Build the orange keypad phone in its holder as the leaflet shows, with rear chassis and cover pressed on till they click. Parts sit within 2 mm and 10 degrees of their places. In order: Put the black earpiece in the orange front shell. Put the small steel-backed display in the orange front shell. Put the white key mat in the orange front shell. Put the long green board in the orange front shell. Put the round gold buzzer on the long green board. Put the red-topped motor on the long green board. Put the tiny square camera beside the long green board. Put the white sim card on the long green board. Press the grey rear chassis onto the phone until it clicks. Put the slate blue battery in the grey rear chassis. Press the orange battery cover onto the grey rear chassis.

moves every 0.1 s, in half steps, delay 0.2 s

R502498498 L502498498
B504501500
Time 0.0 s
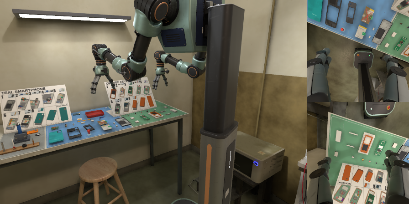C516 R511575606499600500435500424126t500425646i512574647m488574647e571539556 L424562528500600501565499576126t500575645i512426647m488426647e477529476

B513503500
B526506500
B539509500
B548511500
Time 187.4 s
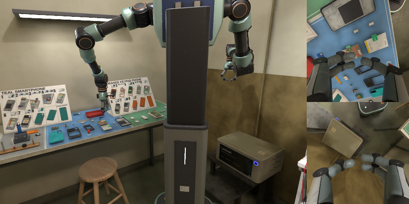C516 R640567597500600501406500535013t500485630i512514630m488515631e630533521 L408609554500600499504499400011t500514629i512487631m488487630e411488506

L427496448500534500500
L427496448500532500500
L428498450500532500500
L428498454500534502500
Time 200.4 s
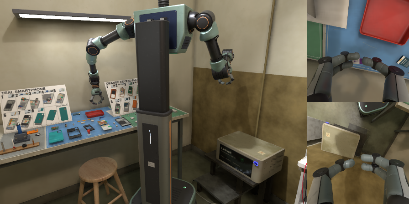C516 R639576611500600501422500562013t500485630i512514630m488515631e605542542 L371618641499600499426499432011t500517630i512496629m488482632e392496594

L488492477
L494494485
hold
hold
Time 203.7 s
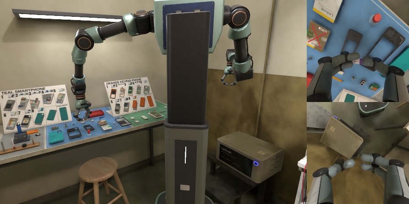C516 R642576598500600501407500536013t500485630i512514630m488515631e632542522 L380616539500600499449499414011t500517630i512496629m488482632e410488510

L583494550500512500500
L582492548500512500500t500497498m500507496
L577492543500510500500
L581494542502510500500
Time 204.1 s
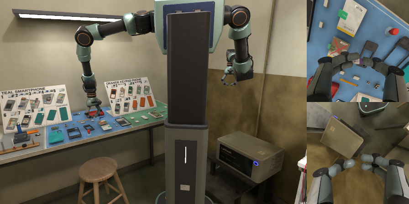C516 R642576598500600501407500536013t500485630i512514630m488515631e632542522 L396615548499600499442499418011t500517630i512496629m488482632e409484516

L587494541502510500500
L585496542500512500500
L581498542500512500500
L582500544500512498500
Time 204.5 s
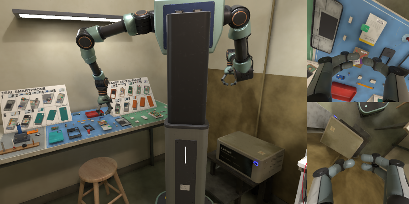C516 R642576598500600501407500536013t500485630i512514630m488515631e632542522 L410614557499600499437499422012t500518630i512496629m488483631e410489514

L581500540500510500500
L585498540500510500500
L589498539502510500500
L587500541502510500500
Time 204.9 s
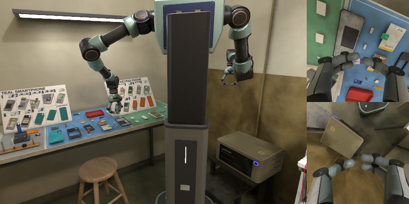C516 R642576598500600501407500536013t500485630i512514630m488515631e632542522 L429614567499600499430499428012t500518630i512496629m488483631e417505507

L581502540500510500500m500505498
L581504542500510500500
L583506542500512500500
L585506538500512500500
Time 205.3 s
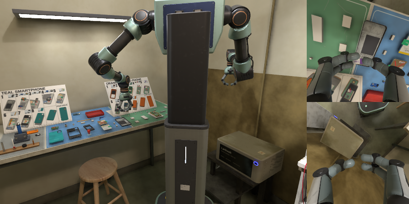C516 R642576598500600501407500536013t500485630i512514630m488515631e632542522 L446615576499600499425499433012t500518630i512496629m488483631e430524505

L584504536500510500500
L584506536500510500500t500497499i500501500m500502500
L583508538500510500500t500497501i500500501m500501501
L585512538500510500500t500496502i500500502m500503502
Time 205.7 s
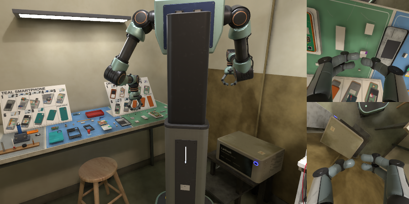C516 R642576598500600501407500536013t500485630i512514630m488515631e632542522 L463616585499600499420499440006t500515628i512496629m488487629e449540508

L580516536502510500500t500496501m500503501
L580518536502510500500t500495501m500504501
L576518537500510500500t500495500m500505500
L568524532500510500500t500496500m500505500
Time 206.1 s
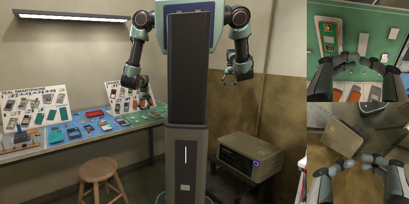C516 R642576598500600501407500536013t500485630i512514630m488515631e632542522 L480619593500600499416499445001t500511630i512495631m488489631e469548515

L554530524502508502500t500500499i500501499m500501499
L539528516502506500500t500498498i500503498m500502499
L526520514t500497498
L511510506500502500500m500502499
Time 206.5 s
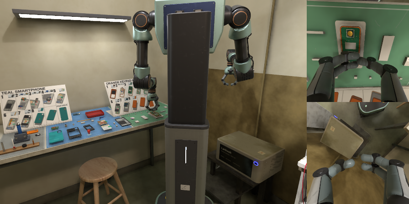C516 R643576598500600501407500536013t500485630i512514630m488515631e632542522 L493623600499600499413499451000t500506630i512495631m488494631e484550522

Lt500498499
hold
hold
L498500498
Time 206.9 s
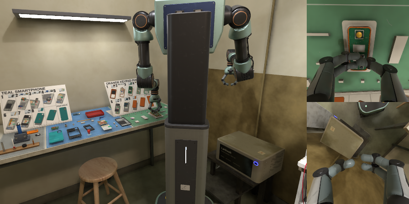C516 R643576598500600501407500536013t500485630i512514630m488515631e632542522 L498627603499600499412499453000t500505629i512497630m488495630e488550525

L496498499
L487492494500508500500t500502500i500498500m500498500
L476484486500518500500t500508501i500492501m500493501
L462480479500526500500t500511501i500489500m500490501
L454476479500532500500t500510501i500489501m500491501
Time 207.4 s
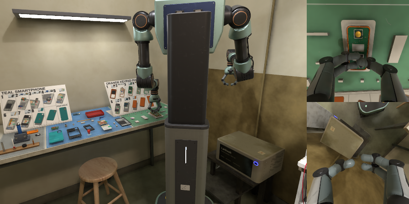C516 R643576598500600501407500536013t500485630i512514630m488515631e632542522 L498627603499600499412499453000t500505629i512497630m488495630e487550524

L452480475500536500500i500493500
L452486477500538500500
L454494477500538500500
L458498480500538500500
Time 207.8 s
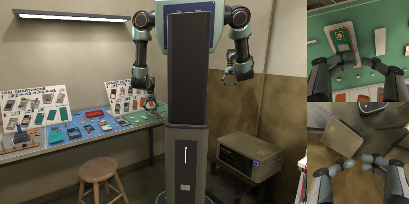C516 R642576598500600501407500536013t500485630i512514630m488515631e632542522 L489623598499600500403499475015t500517630i512485631m488485631e479550519

L460500480500538500500
L463498481500538500500
L463500483500536500500
L463502483500536500500
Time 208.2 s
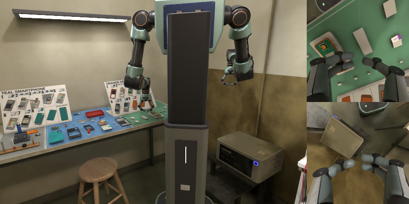C516 R642576598500600501407500536013t500485630i512514630m488515631e632542522 L482622595499600500400499499017t500518630i512484631m488484631e470548515

L465500483500536500500
L467498483500538500500
L465498483500538500500
L465500481500538500500
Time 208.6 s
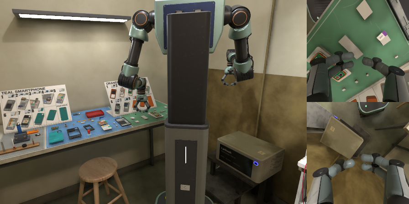C516 R642576598500600501407500536013t500485630i512514630m488515631e632542522 L474622591499600500404499528017t500518630i512484631m488484631e463546512

L467502483500536498500
L465504483500536500500
L461508484500536500500
L461512482500536500500
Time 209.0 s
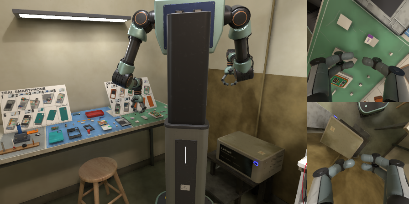C516 R642576598500600501407500536013t500485630i512514630m488515631e632542522 L468623588499600500415499553017t500518630i512484631m488484631e455543510

L465516481500534500500
L474514486500528500500
L482512489500522500500
L487506492502514500500
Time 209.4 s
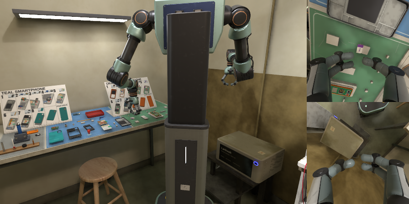C516 R642576598500600501407500536013t500485630i512514630m488515631e632542522 L461625585499600500431499572017t500518630i512484631m488484631e449540508

L493504495502508500500
hold
hold
hold
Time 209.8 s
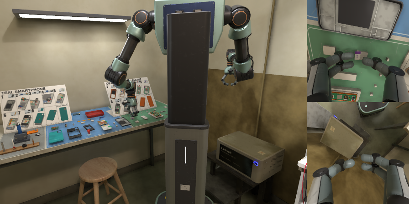C516 R642576598500600501407500536013t500485630i512514630m488515631e632542522 L458627583500600501440499580017t500518630i512484631m488484631e447539508

L502502498
L502506498
L500510500
L500510500
L502510500
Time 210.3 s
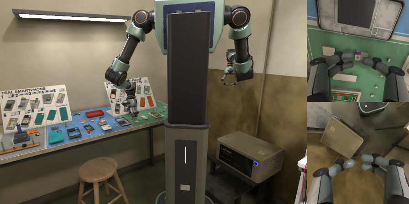C516 R642576598500600501407500536013t500485630i512514630m488515631e632542522 L458628583500600501440499580017t500518630i512484631m488484631e448539508

L502510498
L502510498
L504510497
hold
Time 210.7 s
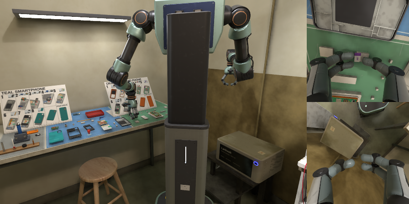C516 R642576598500600501407500536013t500485630i512514630m488515631e632542522 L458630583500600501440499580017t500518630i512484631m488484631e450540509

hold
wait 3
Lt500494500i500505500m500505500
hold
Li500505500m500505500
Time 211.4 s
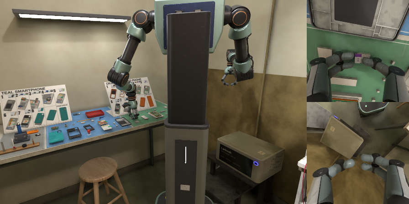C516 R642576598500600501407500536013t500485630i512514630m488515631e632542522 L458632583500600501440499580017t500517629i512484631m488484631e451541509

Lt500496500i500505500m500505500
Lt500500499i500501499m500501499
Lt500498498i500502498m500503498
hold
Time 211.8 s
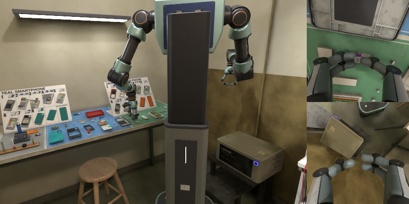C516 R642576598500600501407500536013t500485630i512514630m488515631e632542522 L459632583500600501440499580008t500513630i512488631m488488631e451541509

Lt500497499i500503499
Lt500497499m500503499
hold
hold
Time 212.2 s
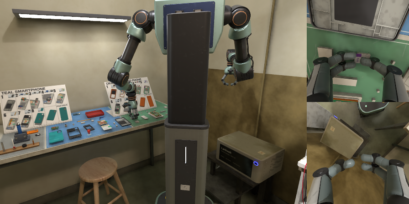C516 R642576598500600501407500536013t500485630i512514630m488515631e632542522 L459632583500600501440499580008t500513629i512488630m488489631e451541509

hold
L500494498
L500488498
L500484498
L500484498
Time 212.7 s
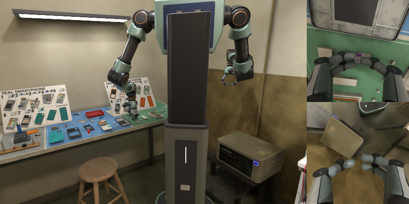C516 R642576598500600501407500536013t500485630i512514630m488515631e632542522 L459632583500600501440499580007t500513629i512489631m488489631e451541509

L502484498
L500484498
L500488498
Lt500497499i500503499m500503499
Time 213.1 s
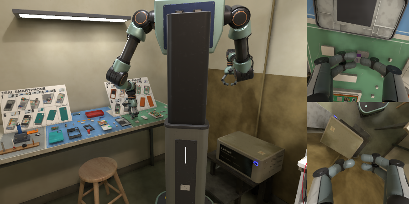C516 R642576598500600501407500536013t500485630i512514630m488515631e632542522 L459629583500600501440499580006t500513629i512489631m488490631e449540508

hold
hold
hold
L513498506t500497499m500502499
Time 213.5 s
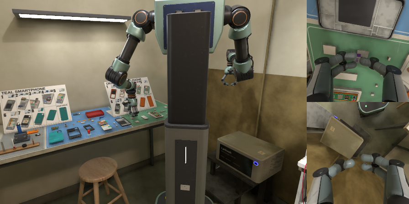C516 R642576598500600501407500536013t500485630i512514630m488515631e632542522 L459627583500600501440499580005t500512629i512490631m488490631e448539508

L526496512500502500500i500502499m500502499
L540494520498504500500
L548494525500506500500i500503499m500503499
L552494524500506500500
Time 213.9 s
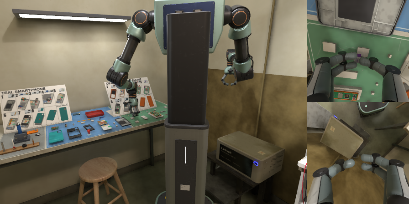C516 R642576598500600501407500536013t500485630i512514630m488515631e632542522 L461627584500600501440499580003t500511629i512491630m488491630e450540509

L550494525500506502500
L550496523
L552496520500504500500
L554496522500506500500
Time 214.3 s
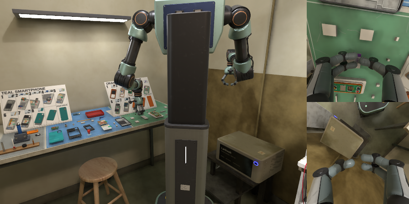C516 R642576598500600501407500536013t500485630i512514630m488515631e632542522 L471626590499600501444499583002t500511629i512491631m488492631e460545512

L554496524500506500500
L555496526500506500500
L552496524500504500500
L554498524500504500500
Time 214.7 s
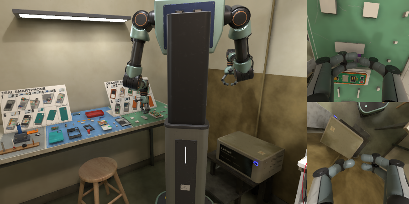C516 R642576598500600501407500536013t500485630i512514630m488515631e632542522 L481626594499600500446499584002t500511629i512491631m488492631e471548517

L552502522500504500500
L548504521500504500500
L539504518500504500500
L528506512
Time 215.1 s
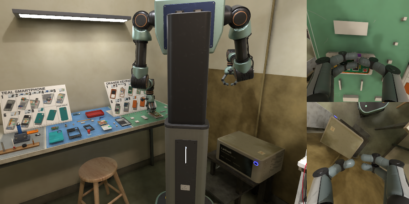C516 R643576598500600501407500536013t500485630i512514630m488515631e632542522 L493626600499600500449500586002t500511629i512491631m488492631e481550522

L519508507502502500500
L509506503
hold
hold
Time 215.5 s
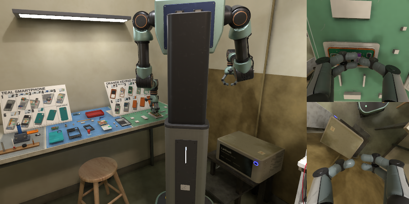C516 R643576598500600501407500536013t500485630i512514630m488515631e632542522 L499627603499600500451500587002t500511629i512491631m488492631e487550526

hold
hold
hold
L498500498
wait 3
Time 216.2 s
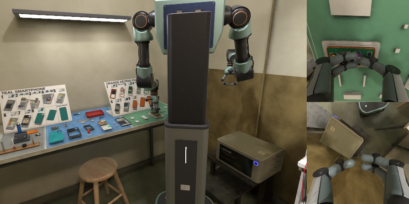C516 R643576598500600501407500536013t500485630i512514630m488515631e632542522 L500628604499600501451499587002t500511629i512491631m488492631e487550526

L500500498500498500500
L500502498500496500500
L500504498500494500500
L500504498500494500500
L500504498
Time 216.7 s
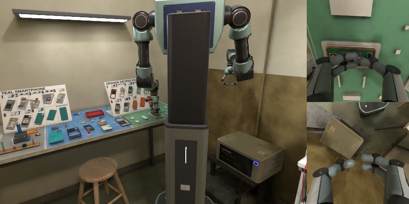C516 R643576598500600501407500536013t500485630i512514630m488515631e632542522 L500629604499600500450499586002t500511629i512491631m488492631e487550526

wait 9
L500498500
hold
hold
hold
hold
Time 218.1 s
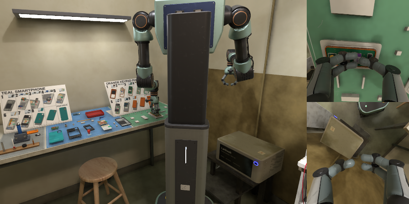C516 R643576598500600501407500536013t500485630i512514630m488515631e632542522 L500630604499600500448499585002t500511629i512491631m488492631e487550526

hold
L502498500
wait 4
L497498496
L497498494
hold
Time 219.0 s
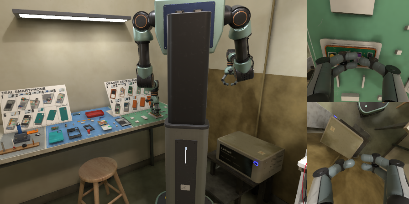C516 R643576598500600501407500536013t500485630i512514630m488515631e632542522 L500630604499600500448499585002t500511629i512491631m488492631e488550527

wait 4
Li500502499m500502499
Lt500501499i500498499m500498499
Lt500505500i500494500m500494500
Lt500507501i500493500m500492500
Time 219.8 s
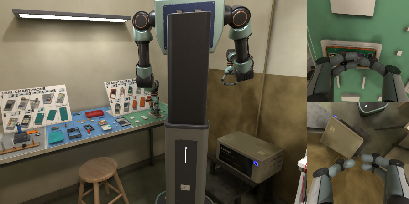C516 R643576598500600501407500536013t500485630i512514630m488515631e632542522 L500629604499600500448499585002t500511629i512491631m488492631e487550526

Lt500506501i500493501m500492501
Lm500494500
Lt500501500i500497500m500496500
hold
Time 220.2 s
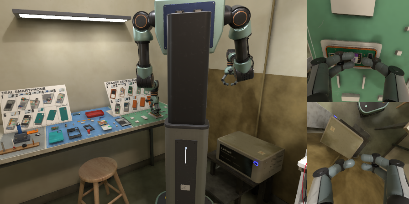C516 R643576598500600501407500536013t500485630i512514630m488515631e632542522 L500629604499600500448499585016t500517630i512484631m488485631e487550526

hold
hold
Li500501500m500500501
Lm500501500
Li500502500
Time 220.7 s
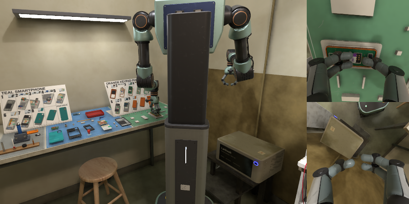C516 R643576598500600501407500536013t500485630i512514630m488515631e632542522 L500629604499600500448499585019t500517629i512482631m488482630e487550526

Li500502500m500501500
Li500502500m500501500
Lm500501500
Lm500501500
